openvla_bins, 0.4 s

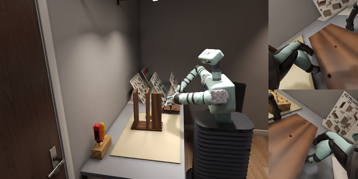R 365 160 2046, -8 99 9, -94 -11 33, 50, tips 9 9 104, 15 71 105, 3 71 105. L 324 207 1910, 5 84 54, 98 5 -17, 50, tips 9 -9 104, 15 -72 105, 4 -71 105. Base. Camera 821, -4 -95 -31

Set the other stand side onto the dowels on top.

128 120 125 128 128 128 163 130 127 128 130 127 128 128 128 128 128 120 125 128 128 128 159 130 129 128 130 129 128 128 128 128 128 128 128
